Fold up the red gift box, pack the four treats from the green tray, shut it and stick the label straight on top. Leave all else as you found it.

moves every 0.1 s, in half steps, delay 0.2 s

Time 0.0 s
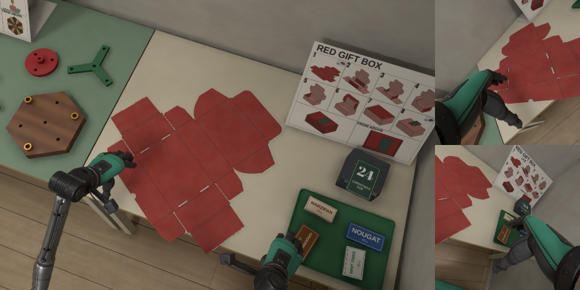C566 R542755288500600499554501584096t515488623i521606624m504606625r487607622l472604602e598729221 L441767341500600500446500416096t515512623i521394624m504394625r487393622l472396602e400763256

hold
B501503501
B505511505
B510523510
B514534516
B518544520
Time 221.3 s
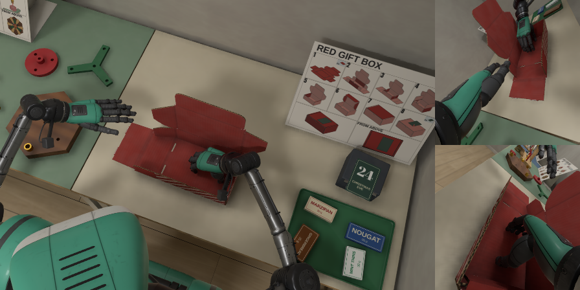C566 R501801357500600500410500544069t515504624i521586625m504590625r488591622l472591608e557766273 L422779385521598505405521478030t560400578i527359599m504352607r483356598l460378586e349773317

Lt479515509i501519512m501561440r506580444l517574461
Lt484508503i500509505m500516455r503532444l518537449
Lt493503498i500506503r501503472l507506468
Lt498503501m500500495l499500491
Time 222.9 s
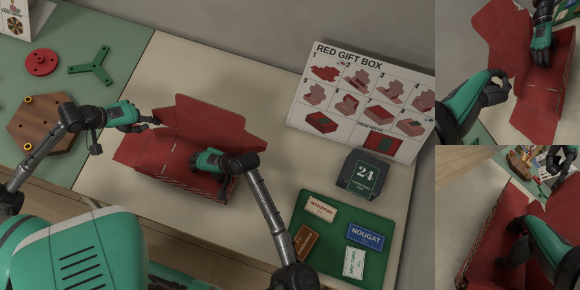C566 R500801358500600501410500544072t515502624i521590625m504588625r488591622l472591608e556766274 L450773386519598509413521456000t533422594i529390621m505460564r490463558l478463554e362774329

L514504537
L518504534
R502528498 L518504534
L516506533500502500500
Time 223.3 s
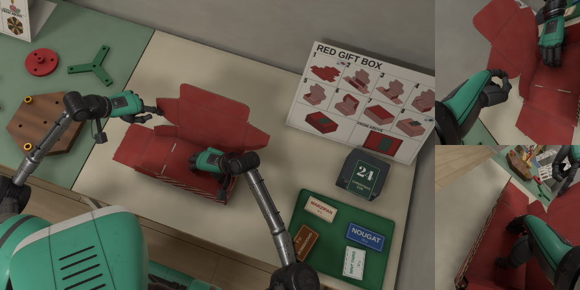C566 R501801358500600501410500544072t515502624i521590625m504589625r488591622l472591608e557766273 L451773392519598509413521456000t533422594i529391622m505460564r490463558l478463554e367773333

L508506534500506500500
L496508536500510500500i499498499
L485510538500516500500i499497499
L479510539500520500500
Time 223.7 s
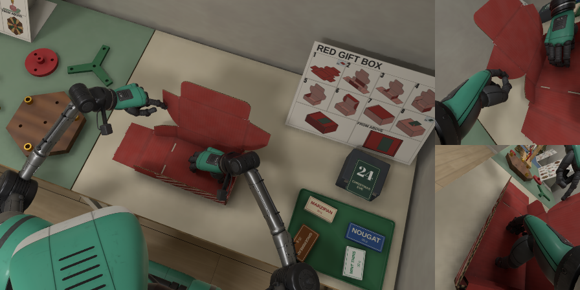C566 R501801358500600501410500544072t515502624i521590625m504589625r488591622l472591608e556766274 L454774398520598508411521459000t533422594i529392622m505460564r490463558l478463554e370772336

L475512538500522500500
L478516535500526500500
L482526533500530500500
L489534529500532500500i500501500
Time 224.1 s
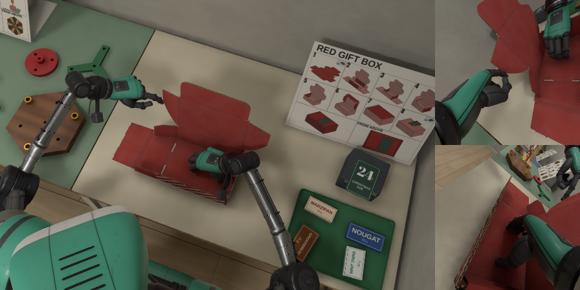C566 R501801358500600501410500544072t515502624i521590625m504589625r488591622l472591608e556766274 L448777406521598505406521475000t533422594i528389621m505460564r490463558l478463554e372769339

L495542526500536502500
L500546522500538502500
L502546521500538500500i501500500
L503546519500538500500
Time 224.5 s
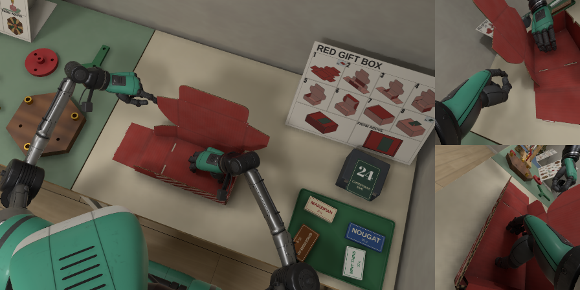C566 R501801358500600501410500544072t515502624i521590625m504589625r488591622l472591608e556766274 L447783410521598500402521496000t533422594i528390621m505460564r490463558l478463554e378766344

L506542513500536500500
L510534500500528502500
L513528486500518502500
L509518469500506502500
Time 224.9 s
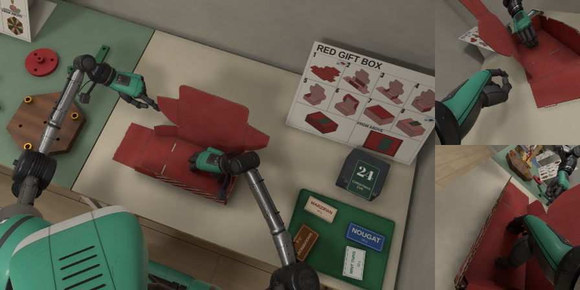C566 R501801358500600501410500544072t515502624i521590625m504588625r488591622l472591608e556766274 L447792413521598494405522521000t533422594i529390621m505460564r490463558l478463554e387762348

L506510454500496500500
L498504445500488500500
L492502442500484500500
L494500440498480500500
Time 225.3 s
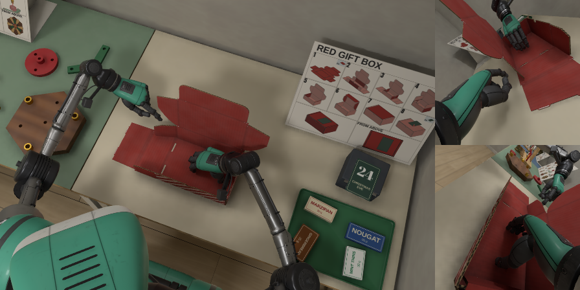C566 R501801358500600501410500544073t515502624i521590625m504588625r488591622l472591608e556766274 L449794405520598494405521524000t533422594i529390621m505460564r490463558l478463554e381769343

L505498438498478500500
L518498442498476500500
L530500446498474500500
L543500453498472500500
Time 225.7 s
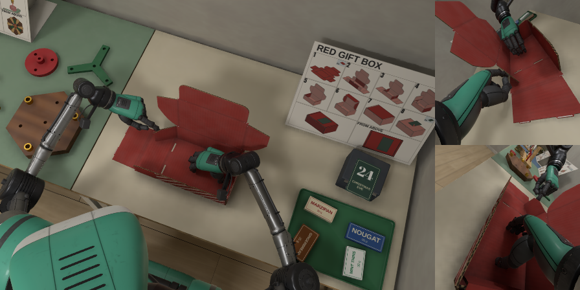C566 R500801358500600501410500544073t515502624i521590625m504588625r488591622l472591608e556766274 L448794392521598497403521510000t533422594i528390621m505460564r490463558l478463554e370776333

L552500460500470500500
L558500470500468500500
L561502478500468500500
L561504490500470500500i500498500
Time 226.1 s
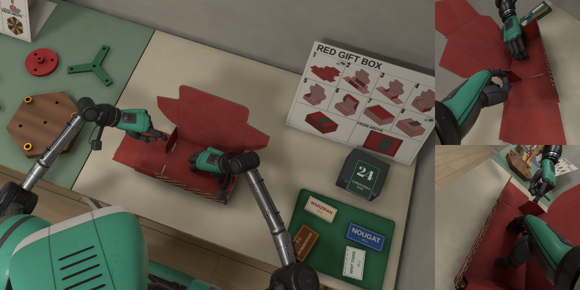C566 R500801358500600501410500544073t515502624i521590625m504588625r488591622l472591608e556766274 L457793383521598502403521489000t533422594i529392622m505460564r490463558l478463554e369780327

L551504501500476500500i500497499
L505498505500498500500
L454492508500522500500i500497499
L421492512500534500500
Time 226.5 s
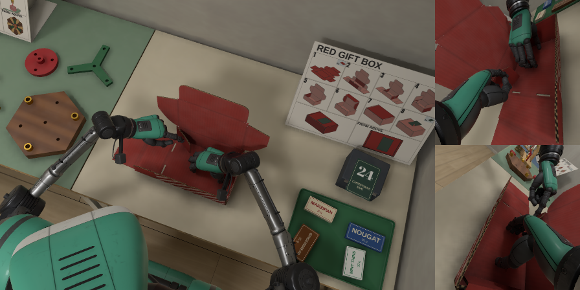C566 R501801358500600501410500544073t515502624i521590625m504589625r488591622l472591608e556766274 L467794381520598505406521472000t533422594i529391622m505460564r490463558l478463554e372782327

L413492511498530498500
L407498500498516500500i500501500
L402502483498500500500
L399506464498482502500i500502500
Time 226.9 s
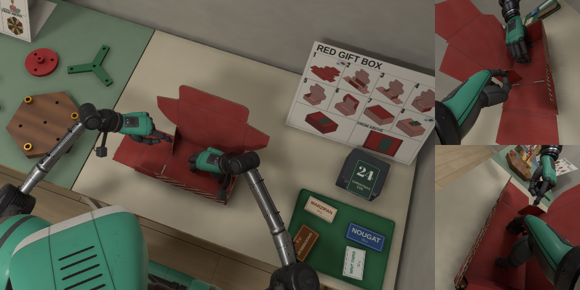C566 R501801358500600501410500544073t515502624i521590625m504589625r488591622l472591608e556766274 L452792382522598502403522490000t533422594i529388621m505460564r490463558l478463554e362778325

L406506455500474502500e415484408
L441504467500482502500
L478502488
L498502502
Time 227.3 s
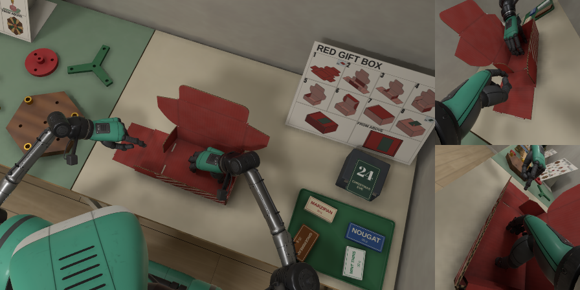C566 R500801358500600501410500544073t515502624i521590625m504589625r488591622l472591608e556766274 L431792374521598505405522478000t533422594i529391621m505460564r490463558l478463554e346775309

L501502504498500502500
L500502502
hold
L499502496
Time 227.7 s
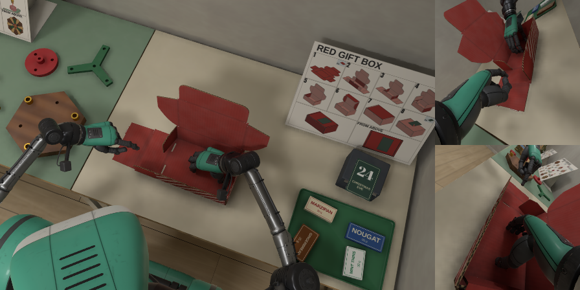C566 R501801358500600501410500544073t515502624i521590625m504589625r488591622l472591608e556766274 L431792374521598504405521477000t533422594i529391621m505460564r490463558l478463554e346775309

L482506466
L463508433
L464508416
L481508424
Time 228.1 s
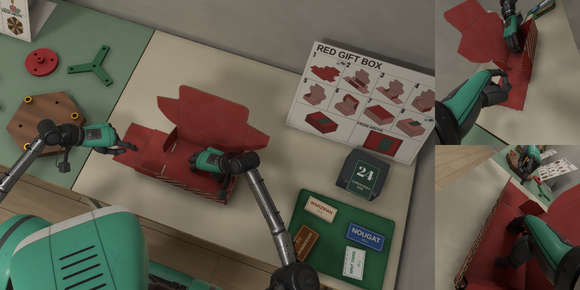C566 R501801358500600500410500544073t516502624i521590625m504588625r488591622l472591608e556766274 L428793369521598504405521477000t533422594i529391621m505460564r490463558l478463554e342774301

L505510446
L526510470
L536508500498504500500
L538504527500508500500
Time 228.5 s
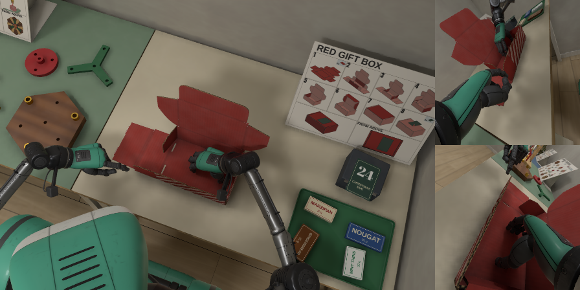C566 R500801358500600501410500544073t515502624i521590625m504589625r488591622l472591608e556766274 L426794355521598504405521477000t533422594i529391621m505460564r490463558l478463554e341775290

L534500547500512500500
L533498553500516500500
L535496553500520500500
L542496548500522500500i499500500
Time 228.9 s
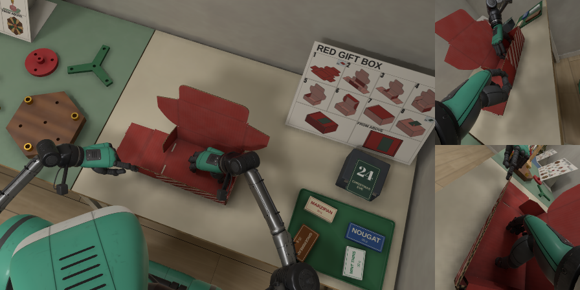C566 R500801358500600501410500544073t515502624i521590625m504589625r488591622l472591608e556766274 L433795360521598503404521483000t533422594i529391621m505460564r490463558l478463554e343774303

L550496537500524500500i499498500
L558498527500526500500
L561498513500528500500i500498500
L563498501500530498500i501497499
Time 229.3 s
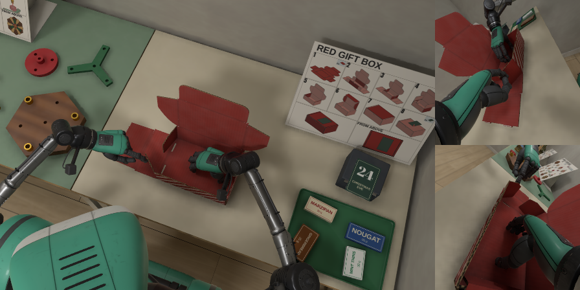C566 R500801358500600501410500544073t515502624i521590625m504589625r488591622l472591608e556766274 L441794369521598499402521499000t533422594i528392622m505460564r490463558l478463554e353776318

L561500490500532498500
L556502481500532500500
L548502472500532500500i501496498
L535502474500526500500i501496498
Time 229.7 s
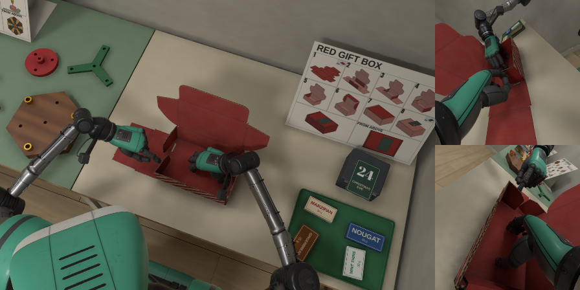C566 R500801358500600501410500544073t515502624i521590625m504589625r488591622l472591608e556766274 L453793368520598495404521521000t533422594i528392622m505460564r490463558l478463554e364778327

L502498500498502500500
L468492531498476500500
L441488545500462500500i501499500
L431488545500462500500
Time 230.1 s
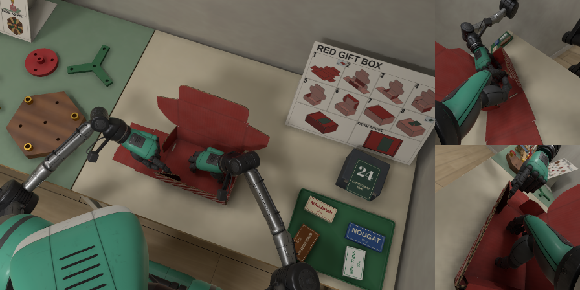C566 R501801358500600501410500544073t515502624i521590625m504589625r488591622l472591608e556766274 L457793365520598493407521529000t533422594i529388620m505460564r490463558l478463554e365778328

L426490550502466502500i500502501
L429494557505470505500
L439504570510474510500
L454514577514478515500
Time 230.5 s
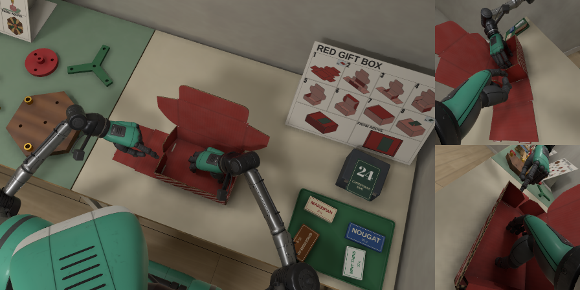C566 R501801358500600501410500544073t515502624i521590625m504589625r488591622l472591608e556766274 L443790375520598499402520505000t533422594i529389621m505460564r490463558l478463554e355774323

L474514556510486512500
L492508525
L501502506502500500500
hold
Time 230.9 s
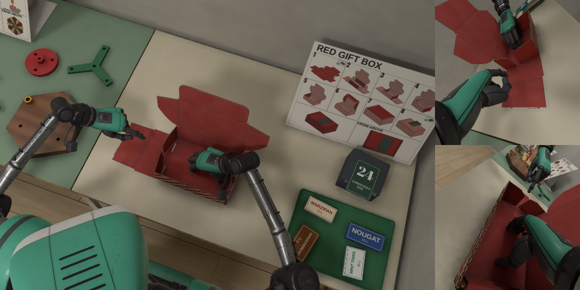C566 R500801358500600501410500544073t515502624i521590625m504589625r488591622l472591608e556766274 L434792387513599508401513493000t533422594i529390621m505460564r490463558l478463554e353772324

hold
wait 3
L503502505
hold
hold
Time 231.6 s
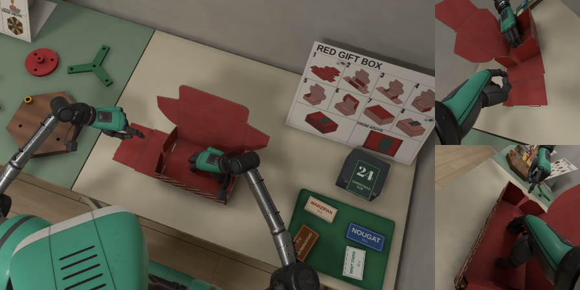C566 R500801358500600501410500544073t515502624i521590625m504589625r488591622l472591608e556766274 L434792387513599509401514494000t533422594i529390621m505460564r490463558l478463554e353772324

hold
Lt500502502i499501500
Lt499515515i496501501m500499502r500499501
Lt493547531i491503502m501499505r500499503l500499501
Lt488574528i489504502m501498507l501500501
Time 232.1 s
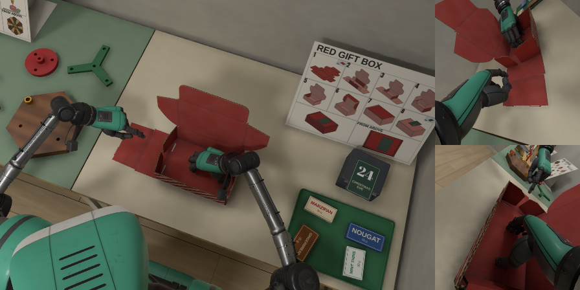C566 R500801358500600501410500544073t515502624i521590625m504589625r488591622l472591608e556766274 L434792387513599509401514494000t533429603i527390622m505460565r490462559l478463554e353772324

Lt487569516i492504502m501499506r500498505l501499504
Lt487551500i494502501m500498505r500499504
Lm500498504
hold
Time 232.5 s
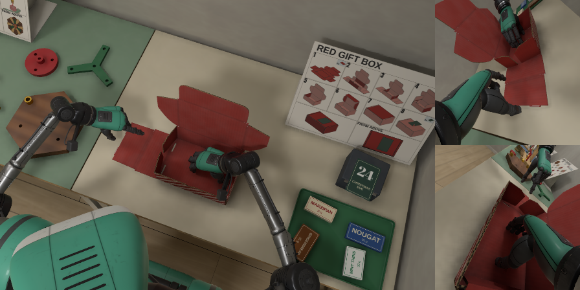C566 R500801358500600501410500544073t515502624i521590625m504589625r488591622l472591608e556766274 L434792387513599509401514494065t518506625i516394624m506458572r490461564l479462558e353772324

Lr500499501l500499501
L502504502t500492501i500505502r500499502l500499501
L502508502t500486501i500510501
L502512502t500485499i500512501
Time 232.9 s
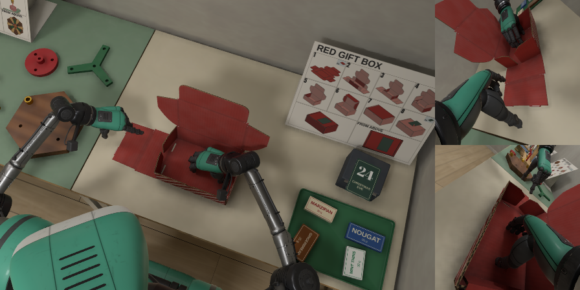C566 R501801358500600501410500544073t515502624i521590625m504589625r488591622l472591608e556766274 L434792387513599509401514494069t515510623i515396624m506456574r490460565l479461559e353772324

L501512504t500488494i500512496
L501512504t500489487i500511489
L502512502t501489485i501513483
L502514502t500491488i501511486
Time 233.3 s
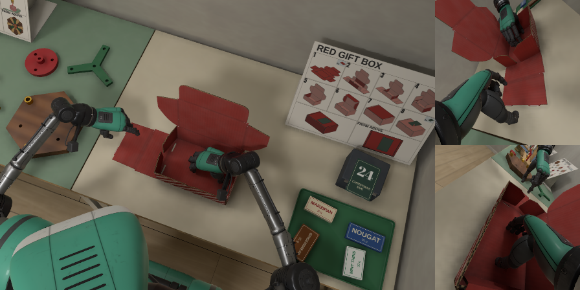C566 R500801358500600501410500544073t515502624i521590625m504589625r488591622l472591608e556766274 L434794388513599509401514494041t516491619i515414621m506456574r490460566l479461559e354772324

L502518502t499496497i500503499r500500499
L502524502t500489496i501508496m500500497r500500497l500500498
L502532502t500498498i500502498m500500501r499500500l501500500
L502536502t501493497i500504497m500500499r500500499l501500500
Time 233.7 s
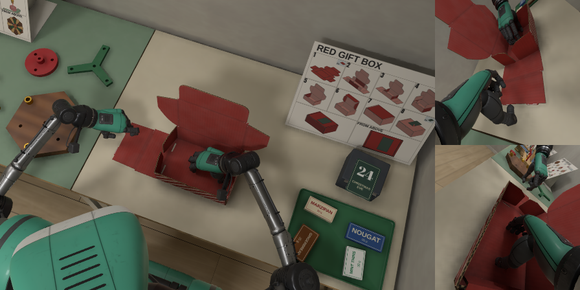C566 R500801358500600501410500544073t515502624i521590625m504589625r488591622l472591608e556766274 L434798387513599509401514494027t515482609i516423611m506456574r490460565l479461559e354773323

L502534502t501504500i500497500m500500502r500500502l500500501
L502528502r500500501
L501522504t500504500m500500501
L502516502
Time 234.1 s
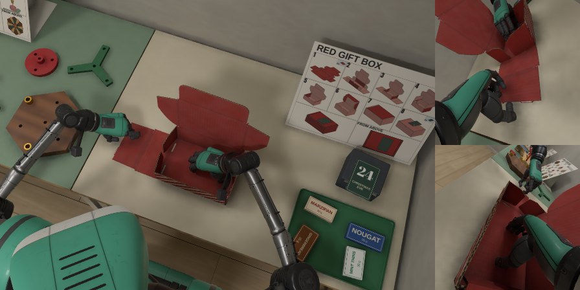C566 R500801358500600501410500544073t515502624i521590625m504589625r488591622l472591608e556766274 L434804387513599509401514494024t517480607i516425608m506456574r490460566l479461559e354775321

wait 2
Lt501500501
hold
L504504503
L508504501
L513504498
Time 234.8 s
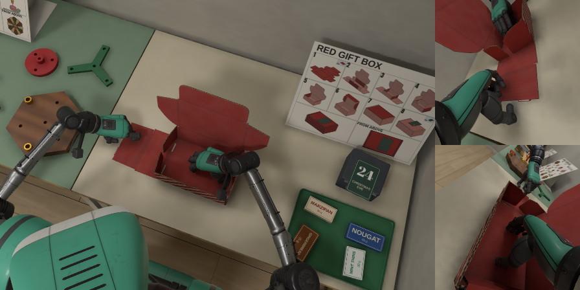C566 R500801358500600501410500544073t515502624i521590625m504589625r488591622l472591608e556766274 L434805387513599509401514494026t516481606i516424608m506456575r490460566l478461559e354775321

L517504497
L517504497
L514504498
L502502502
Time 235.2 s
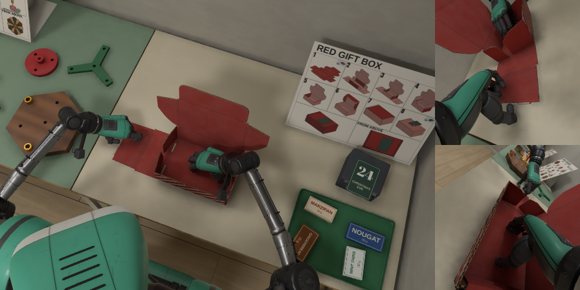C566 R500801358500600501410500544073t515502624i521590625m504589625r488591622l472591608e556766274 L436805387513599509401513494026t516482607i516424608m506456575r490460566l478461559e355776321

L499504504
Lt501499499
hold
hold
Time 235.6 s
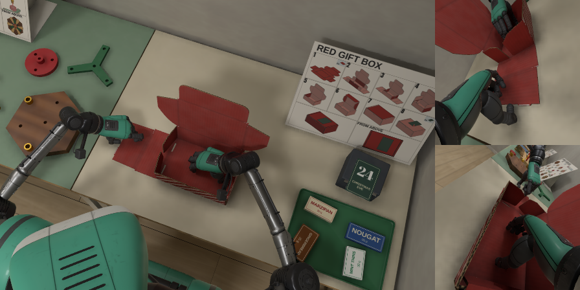C566 R500801358500600501410500544073t515502624i521590625m504589625r488591622l472591608e556766274 L436805387513599509401513494026t517482607i516424608m506456575r490460566l478461559e355776321

hold
L508504499
L511502498
L511500498t501499500
L510498500500500502500
L508494499501500504500
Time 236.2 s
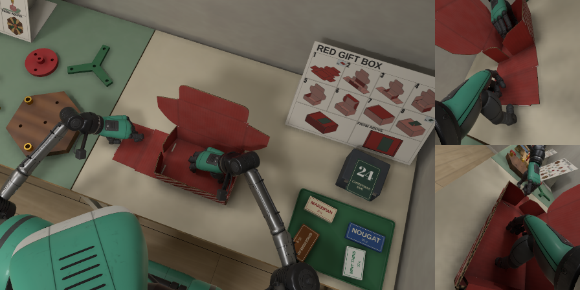C566 R500801358500600501410500544073t515501624i521589625m504588625r488591622l472591608e556766274 L437805387513599509401513494027t515483607i516424608m506456575r490460566l478461559e355776321

L508488499501500506500t502497499
L508484499503500507500
L511482498503498509500t503496498
L515478497504498511500
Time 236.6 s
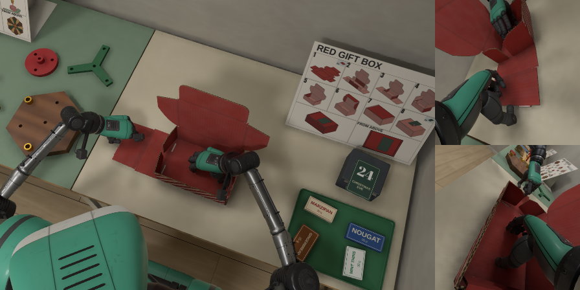C566 R500801358500600501410500544073t515501624i521589625m504588625r488591622l472591608e556766274 L437804387510599510401510494028t515483607i516424608m506456575r490460566l478461559e355775323

L519476495504500513500
L523472494505500515500
L526472492505500515500t503495498
L532474489505500515500t503495497
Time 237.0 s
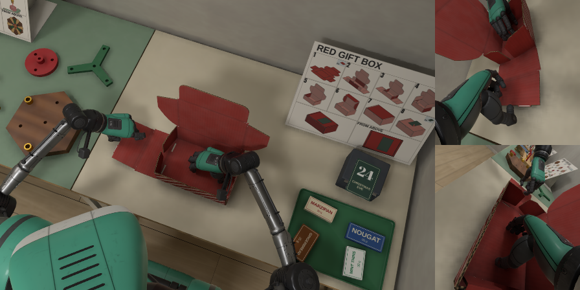C566 R500801358500600501410500544073t515501624i521589625m504588625r488591622l472591608e557766274 L438799386501599513400502494028t515483607i516424608m506456575r490460566l478461559e357773326

L537476488505500517500
L541480487507498517500
L541486489505498517500t504495498
L530496493502500511500
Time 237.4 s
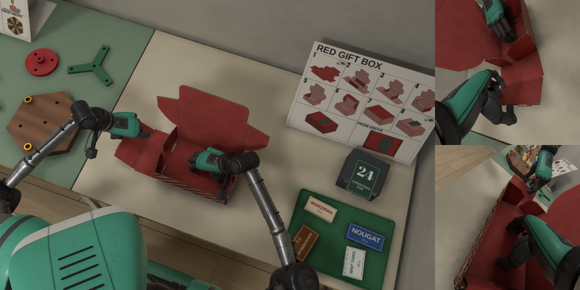C566 R500801358500600501410500544073t515501624i521589625m504588625r488591622l472591608e556766274 L443792384488598519401489494026t516481606i516424608m506456575r490460566l478461559e361771332

L517504497501500504500
Lt503499499
Lt502500500
Lt501500500
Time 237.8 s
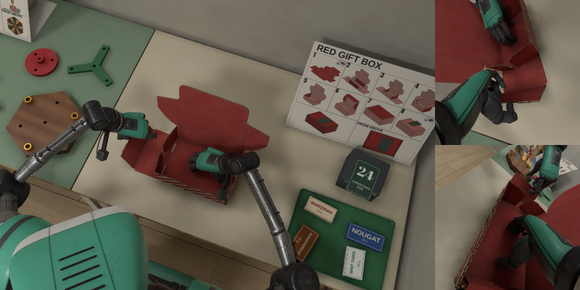C566 R500801358500600501410500544073t515502624i521590625m504589625r488591622l472591608e556766274 L446790383484596521401485494023t518479605i516424608m506456575r490460566l478461559e365770335

L504510503t501501501
L491506505498500498500t501501501
L480500511497500495500t501501501
L473498514495500491500t501501501
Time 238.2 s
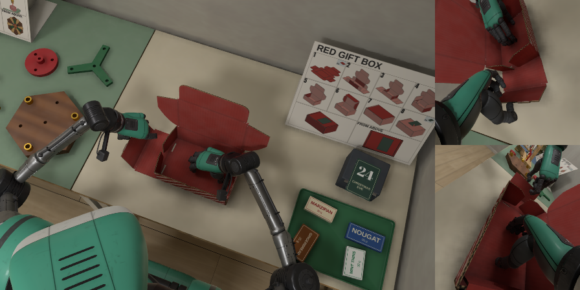C566 R501801358500600501410500545073t515502624i521590625m504589625r488591622l472591608e556766274 L445790383484596521401485494024t518479605i516424608m506456575r490460566l478461559e364770334

L471500515495500485500t498502501
L473514514492502476500
L475522514489502472500t498501500
L476526512487502469500
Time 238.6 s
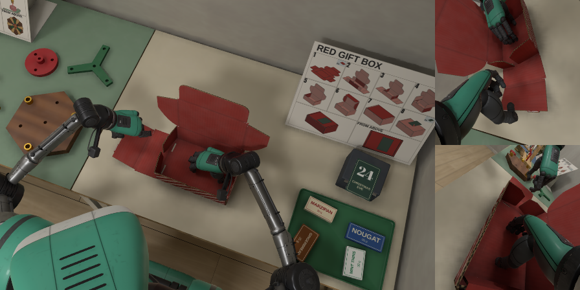C566 R501801358500600501410500544073t515502624i521590625m504589625r488591622l472591608e557766274 L440790385492598517400493495026t518481607i516424608m506456575r490460566l478461559e358770330

L476528510489502470500
L480532509490502474500
L486538508492502478500
L495544507494502487500
